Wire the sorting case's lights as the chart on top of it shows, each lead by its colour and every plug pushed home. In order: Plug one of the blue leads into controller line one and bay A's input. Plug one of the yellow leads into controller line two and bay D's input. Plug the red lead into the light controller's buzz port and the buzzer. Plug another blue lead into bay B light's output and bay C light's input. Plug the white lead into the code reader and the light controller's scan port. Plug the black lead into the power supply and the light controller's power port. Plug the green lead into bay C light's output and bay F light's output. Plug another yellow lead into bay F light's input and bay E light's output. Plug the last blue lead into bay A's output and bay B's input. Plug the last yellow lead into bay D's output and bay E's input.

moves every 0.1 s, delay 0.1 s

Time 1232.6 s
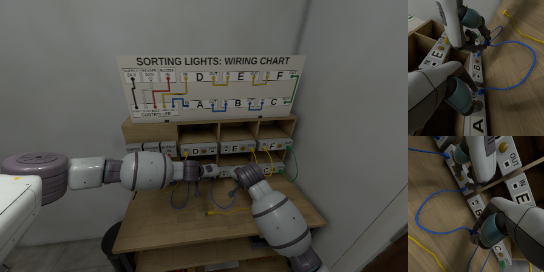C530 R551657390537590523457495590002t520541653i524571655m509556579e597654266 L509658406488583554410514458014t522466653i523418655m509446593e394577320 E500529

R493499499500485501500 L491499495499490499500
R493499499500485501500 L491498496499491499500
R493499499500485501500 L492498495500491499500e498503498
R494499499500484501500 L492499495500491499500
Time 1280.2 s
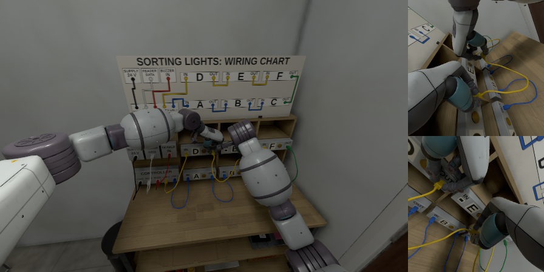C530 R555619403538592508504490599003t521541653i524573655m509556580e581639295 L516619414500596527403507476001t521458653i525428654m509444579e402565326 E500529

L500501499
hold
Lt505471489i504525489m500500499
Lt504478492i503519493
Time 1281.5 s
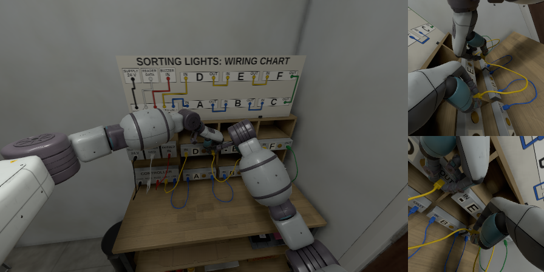C530 R555619403538592508504490599003t521541653i524573655m509556580e581639295 L516620414500596527403507476005t520460654i524426655m509444578e402565325 E500529

Lt500505500i499495500
Lt501508500i499491500m500499504
Lt501506499i499493500m500501506
Lt501502499m500502510
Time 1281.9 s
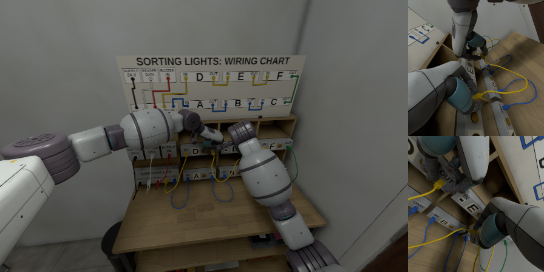C530 R555619403538592508504490599003t521541653i524573655m509556580e581639295 L516620414500596527403507476015t521467653i523418655m509444582e402565325 E500529

Lt501500500m500501505
hold
Lm499500503
Lm499500503
hold
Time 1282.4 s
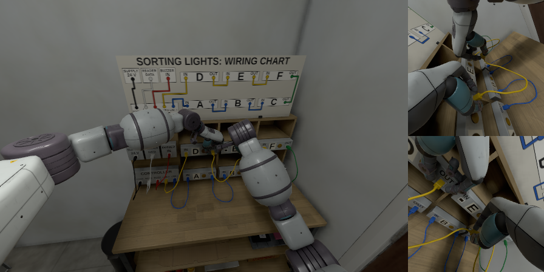C530 R555619403538592508504490599003t521541653i524573655m509556580e581639295 L516620414500596527403507476015t522467653i523417655m509445587e402565325 E500529

Lm500500503
hold
Rt501508498i501493498
R500500499500499500500 Lm500500501
R499500498500498500500t501509497i501492498m500500499 Lm500500501
R499500497500496500500 L501499500
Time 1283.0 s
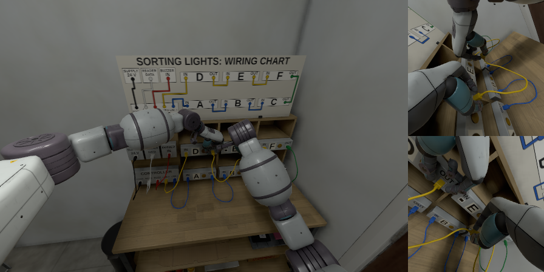C530 R555619403538592508504490599003t521541653i524573655m509556580e581639295 L516620414500596527403507476015t522467653i523417655m508445592e402565325 E500529

R499500497499494500500 L501498499
R500499496499493501500 L500497499
R500499495499491501500 L500496498e498494500
R499499494499489501500 L499495497
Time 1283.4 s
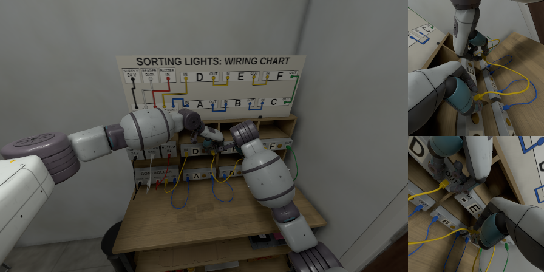C530 R555619401536592511495491599002t521542653i524573655m509556579e584640293 L516619413500596527403507476015t522467653i523417655m508446593e401564325 E500529

R498499494498488501500 L499493496
R498499494498487502500t502510498i502490497 L499492495
R498499493498486502500t502512497i502488496 L500491495
R499499492498486502500t502514496i502486495 L499492495500499500500
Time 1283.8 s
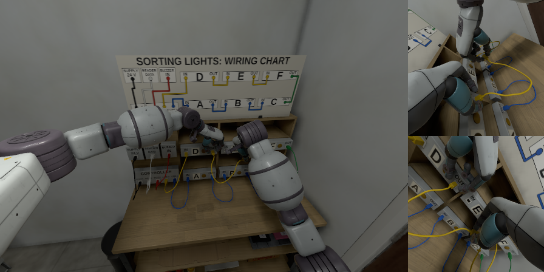C530 R554619399533593515479492597002t521542653i524573655m509556579e587641291 L516616412500596527403507476015t522467653i523417655m508446593e400562325 E500529

R499499493498486501500t502515495i502484494 L497492495500497500500
R498500495498486501500t503517494i503483494 L494495494500494500500
R497500497498486502500t503518494i503482494 L491497494500491500500
R495500498498486502500 L490498494501490501500
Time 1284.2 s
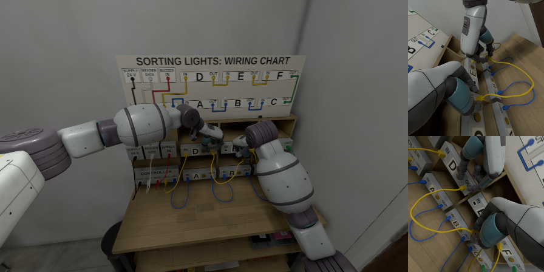C530 R552618396528594519457495590001t521542653i524573655m509556579e592641289 L514613409498596527405507470015t522467653i523417655m508446593e396559323 E500529

R494501500498486502500 L490498494501490501500e491490495
R494501501498486502500 L491499494500489501500
R494500501498486501500 L490499494500489500500
R493501501498486501500 L490500494501490501500
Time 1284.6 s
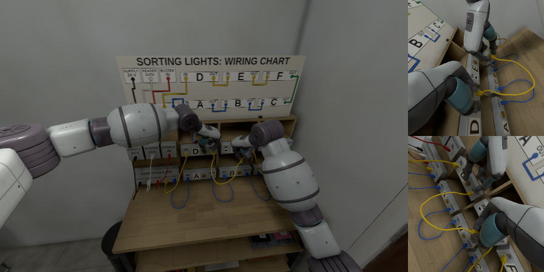C530 R550619397522595522439496579001t521542653i524573655m509556579e594639290 L509612407493596527411506455015t522467653i523417655m508446593e392556322 E500529

R493501501498486502500 L489498494501490501500
R493501501498486502500 L489498494501489501500
R493501500498486501500 L489499494501489501500
R493500501498486501500 L490499494500489501500
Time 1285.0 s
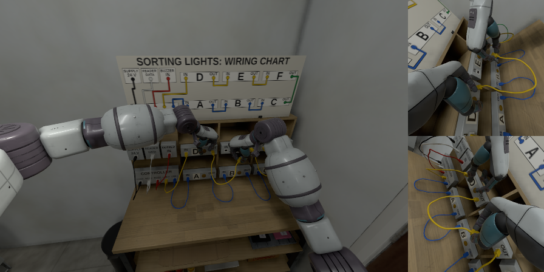C530 R547619397516596523426497567001t521542653i524573655m509556579e595638291 L505612405489596527418506443015t522467653i523417655m508446593e390556320 E500529

R493499502499486502500 L491499494500489501500e496495498
R494499502498486502500 L491499494501490501500
R494501503498486501500 L492500494501490501500
R494501506498486501500 L494500496500489501500
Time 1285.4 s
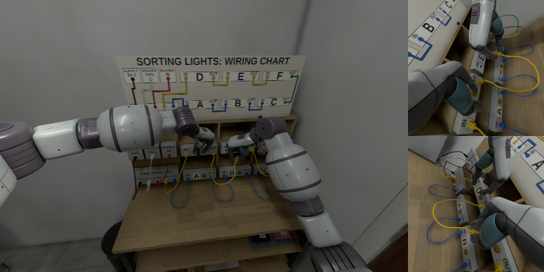C530 R543619397509597524412497548001t521542653i524573655m509556579e596634294 L500611402483595526429506430015t522467653i523417655m508446593e387554319 E500529

R493501508498486502500 L497501497500489501500
R494502510498486502500 L498501498501489501500
R494502511498486501500 L498502498501490501500
R493502511498486501500 L498502498501490501500
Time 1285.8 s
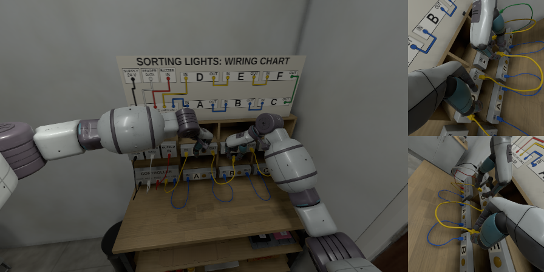C530 R541620400503597523405496531001t521542653i524573655m509556579e595631298 L498611400479595524440506420015t522467653i523417655m508446593e389555319 E500529

R492501510499487501500 L498502498501489501500e508497505
R493502510499488501500 L498502498500489501500
R495501511499489501500 L498501498500489501500
R496499512499491501500 L498501498501490501500
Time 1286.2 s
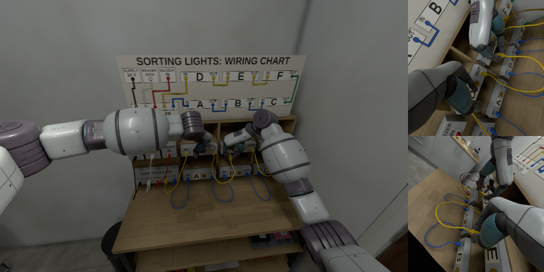C530 R537620405497598521401495510001t521542653i524573655m509556579e591624305 L497612399474594520455506411015t522467653i523417655m508446593e392554321 E500529

R497499511499493501500 L498501497501490502500
R497500510499495500500 L498502497501489502500
R498500508500497500500 L498501498501489501500
R499500505500498500500t502515496i503485495 L498502498500489501500
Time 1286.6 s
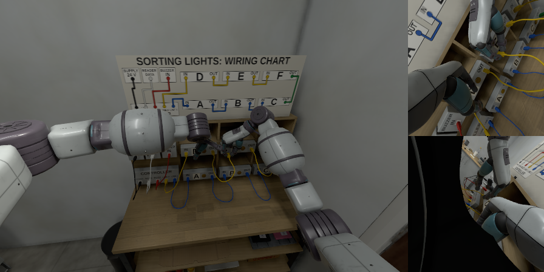C530 R536620410494598519400494500001t521542653i524573655m509556579e589619310 L496613398470594517469507405015t522467653i523417655m508446593e396555323 E500529

R500500502t501509498i501490497 L499501498500489501500
Rt501507498i501492497 L499501498501490501500e512497505
L500502498501490501500
L501502499501489501500
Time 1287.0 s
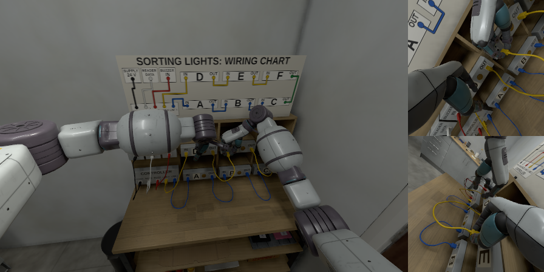C530 R536620411494598519400494499002t521541653i524573655m509556579e589619310 L495614397467593513484508402015t522467653i523417655m508446593e400555325 E500529

Ri501492498 L503505499500489501500
L503505500500489502500
L504504501501490502500
L504505500501490501500
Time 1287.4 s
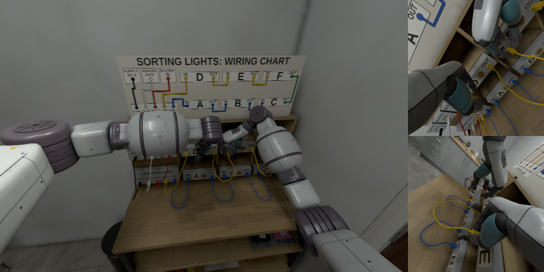C530 R536621411494598519400494499003t521541653i524573655m509556579e589619310 L496615397464593508500508400015t522467653i523417655m508446593e407557328 E500529

L504505499501490501500
L503504500501490501500
L503503500500492501500e514500505
L503504500500493501500
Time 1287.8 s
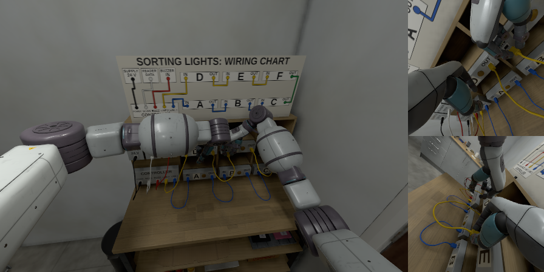C530 R536621411494598519400494499002t521541653i524573655m509556579e589619310 L497617397463593504514510401015t522467653i523417655m508446593e413558330 E500529

L503503500500494501500
L503503501500494500500
L501502501501495500500
L501503500501497501500
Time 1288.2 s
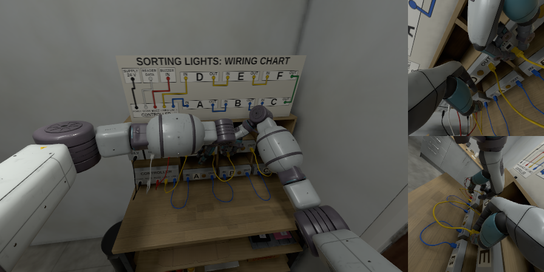C530 R536620411494598519400494499002t521541653i524573655m509556579e589619310 L498618397462593500523510403015t522467653i523417655m508446593e417559331 E500529

L500502499500498501500
L501501500
L501500500500499500500
hold
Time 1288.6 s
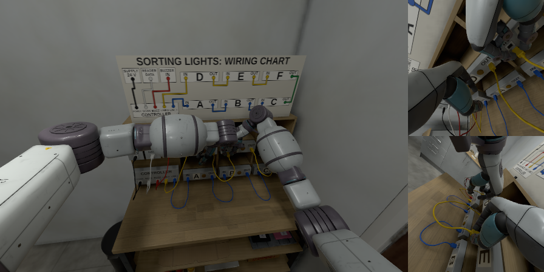C530 R536620411494598519400494499002t521541653i524573655m509556579e589619310 L499619397461592499526510404015t522467653i523417655m508446593e418560332 E500529

hold
hold
Re505496500
Re517490500
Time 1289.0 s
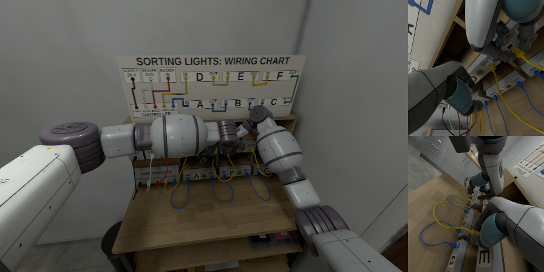C530 R536621411494598519400494499002t521541653i524573655m509556579e589619310 L499619396461592499526510404015t522467653i523417655m508446593e419560332 E500529

Re527484500 L500500500
Rt501509498i501491497e530482500
Rt502511497i502489496e529480500
R500499500500499501500t502513497i502487496e527479500
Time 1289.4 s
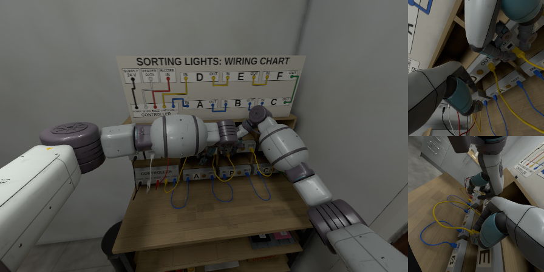C530 R536621411495598519400495499002t521541653i524572655m509556579e601611310 L499619397461592499526510404015t522467653i523417655m508446593e418560332 E500529

Rt502515496i502486495e525477500
Rt502517495i503484494e524477500
Rt502518494i503482493e521478500
hold
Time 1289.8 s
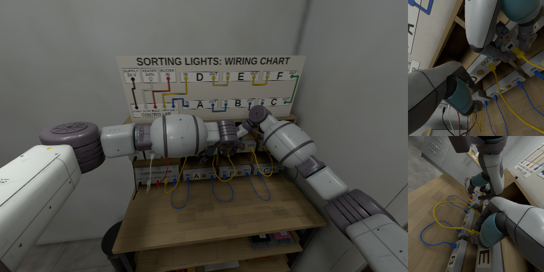C530 R536621411495598519400495498002t521542653i524572655m509556579e611601310 L499619396461592499526510404015t522467653i523417655m508446593e418560332 E500529

Rt503518494
Rt503515496i503485495
Rt502509497i502491497
R500500500t502507498i501492498
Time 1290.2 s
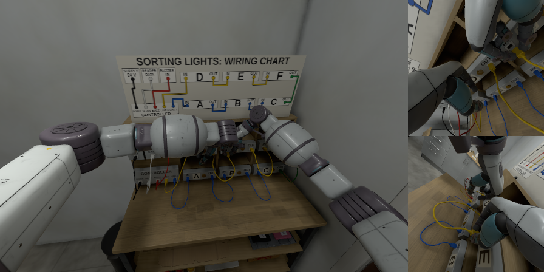C530 R536620411494598519400494498002t521542653i525572655m509556579e611601310 L499619396461592499526510404015t522467653i523417655m508446593e418560331 E500529

L500500500
R500500501499501500500
R499500502
R498500502498501500500
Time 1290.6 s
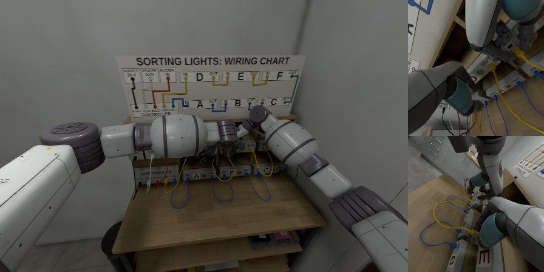C530 R535620411494598518400494499003t521541653i524573655m509556579e611601311 L499619396461592499526510404015t522467653i523417655m508446593e418560332 E500529

R499500502497501500500
R499499503497502500500
R500499503498502500500
R499500502498501500500
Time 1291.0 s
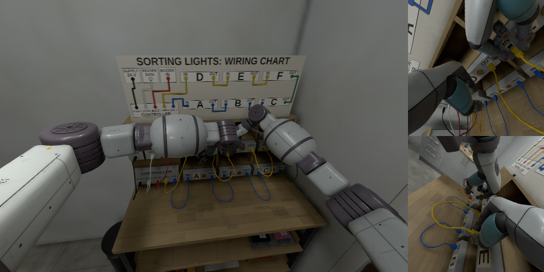C530 R535620412494599514400494502003t521541653i524573655m509556579e609600312 L499619396461592499526510404015t522467653i523417655m508446593e419560331 E500529

R499499502
hold
hold
hold
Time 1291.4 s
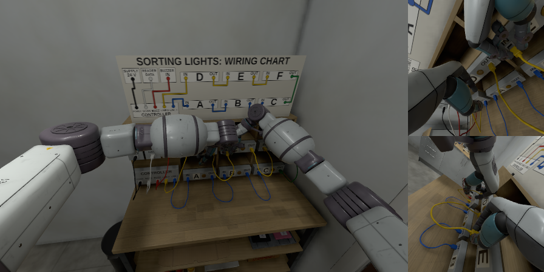C530 R535620412494599513400494502003t521541653i524573655m509556579e608599313 L499619396461592499526510404015t522467653i523417655m508446593e418560331 E500529

hold
R500499501500500501500
hold
R500499501500499500500
R500499501500499500500
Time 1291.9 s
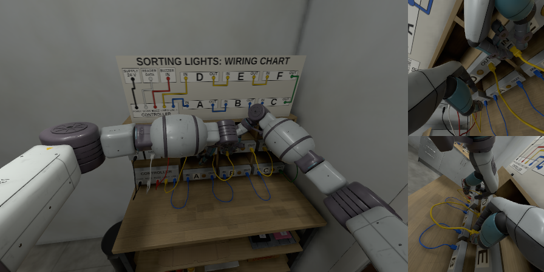C530 R535620413494599513400493501003t521541653i524573655m509556579e608599313 L499619396461592499526510404015t522467653i523417655m508446593e418560331 E500529

hold
hold
R500500500
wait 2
R500500501
hold
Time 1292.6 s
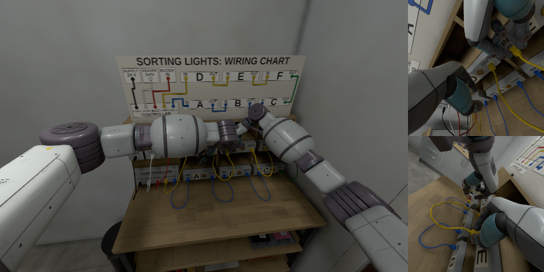C530 R535620413493599513400493501003t521541653i524573655m509556579e608599313 L499619396461592499526510404015t522467653i523417655m508446593e418560332 E500529

R500500502
R500500502
R499500503
R500500503t500509498i501491497
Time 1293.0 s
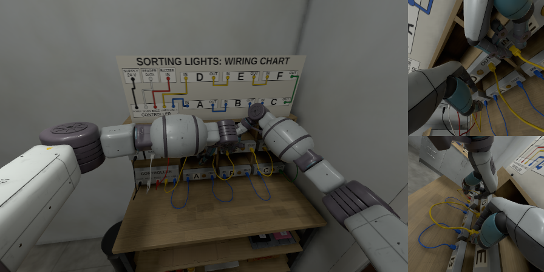C530 R535619414493599513400493501003t522541653i524573655m509556579e607598314 L499619397461592499526510404015t522467653i523417655m508446593e418560332 E500529

R500500503t500511497i502489496
Rt500513496i502487495
Rt501515496i503486495
Rt501517495i503484495
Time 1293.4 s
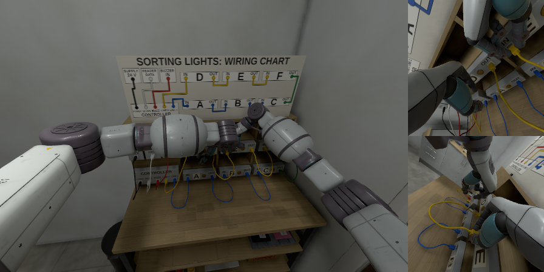C530 R535619414493599513400493501002t522541653i524572654m509556579e607598314 L499619397461592499526510404015t522467653i523417655m508446593e418560332 E500529

Rt501519494i503483494
R500501501
hold
hold
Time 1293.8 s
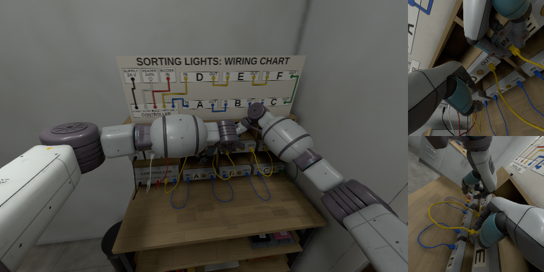C530 R535619414493599513400493501002t522541653i525572655m509556579e607598314 L499619397461592499526510404015t522467653i523417655m508446593e418560332 E500529

R500501502
hold
R500501503
R500501503
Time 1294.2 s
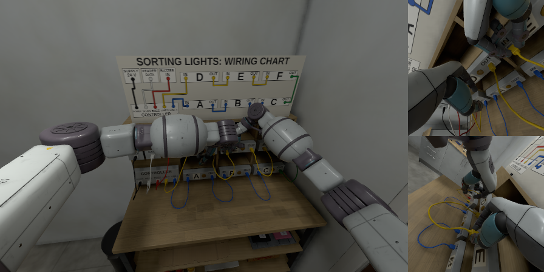C530 R535619415493599513400493501002t521541653i525572655m509556579e606598314 L499619397461592499526510404015t522467653i523417655m508446593e418560332 E500529

R500501503
R500501503
R500501504
hold
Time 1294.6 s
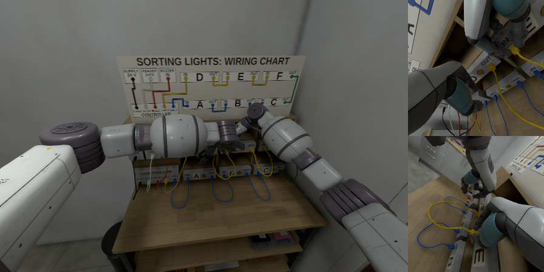C530 R535619415493599513400493501002t522541653i525572655m509556579e606598315 L499619397461592499526510404015t522467653i523417655m508446593e418560332 E500529

hold
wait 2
R500502503501500500500
R500502503502500500500e504499498
R500502503503500501500
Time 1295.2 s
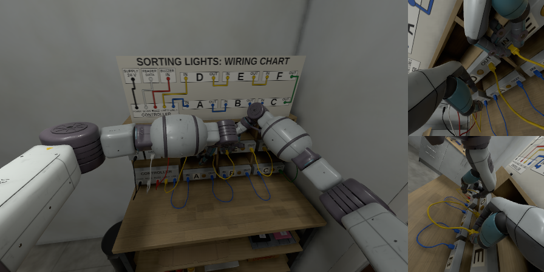C530 R534619416493599514400493501002t522541653i525572655m509556579e606598315 L499619397461592499526510404015t522467653i523417655m508446593e418560332 E500529

R501501503504500501500
R501502502504500501500
R500502503504500500500
R500502503504500500500
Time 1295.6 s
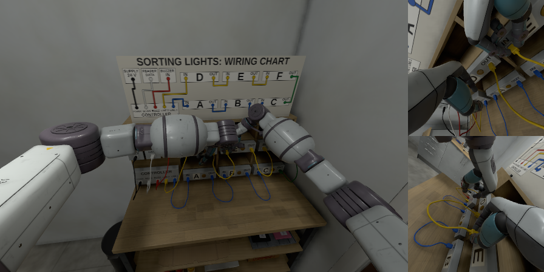C530 R535619416492598519400492500002t522541653i526572655m509556579e609599313 L499619397461592499526510404015t522467653i523417655m508446593e418560332 E500529

R500502503504500501500
R501502503503500501500
R501502503503500500500
hold
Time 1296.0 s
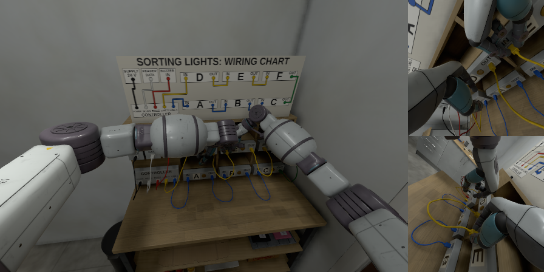C530 R535619416492597523400492500002t522542653i526572655m509556579e610600312 L499619397461592499526510404015t522467653i523417655m508446593e418560332 E500529

hold
R500502504t501522493i502479492
Rt502529489i504472488
R500503506t503530488i505472487
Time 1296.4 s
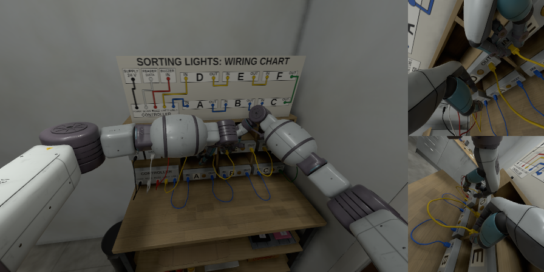C530 R534619416492597524400492499001t522542653i524571655m509556579e610600312 L499619397461592499526510404015t522467653i523417655m508446593e418560332 E500529

hold
R501503507t502530488i505471487
R501503507
R501503507
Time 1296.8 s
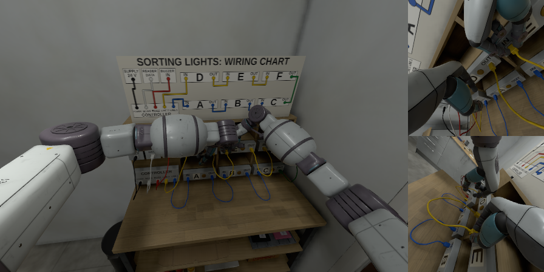C530 R535619417492597524400492500001t523542653i527571655m509556579e610600312 L499619397461592500526510404015t522467653i523417655m508446593e418560332 E500529

R501503506
R500503506
hold
hold
